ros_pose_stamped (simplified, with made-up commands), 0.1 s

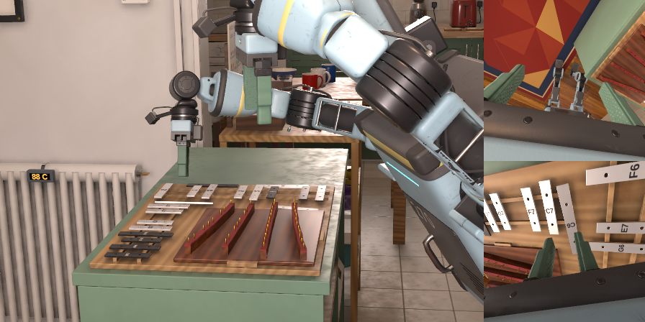R 541 -519 95, 8 28 -96, -20 -94 -29, 30. L 469 142 366, 0 0 -100, 0 -100 0, 110. Base. Camera 679 1368 600, -14 -96 -25, -99 16 -3
right_pose: {position: {x: 0.5412, y: -0.5186, z: 0.0953}, orientation: {x: -0.984, y: 0.104, z: -0.027, w: 0.145}}
right_gripper: {position: 0.0295}
left_pose: {position: {x: 0.4687, y: 0.1420, z: 0.3659}, orientation: {x: 1.000, y: -0.001, z: -0.001, w: 0.002}}
left_gripper: {position: 0.1100}
base: {forward: 0.0000, left: 0.0000, turn_left: 0.000}

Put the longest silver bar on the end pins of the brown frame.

right_pose: {position: {x: 0.5408, y: -0.5188, z: 0.0661}, orientation: {x: -0.983, y: 0.104, z: -0.028, w: 0.146}}
left_pose: {position: {x: 0.4707, y: 0.1448, z: 0.3655}, orientation: {x: 1.000, y: -0.001, z: -0.001, w: 0.001}}
base: {forward: -0.0001, left: -0.0002, turn_left: 0.000}
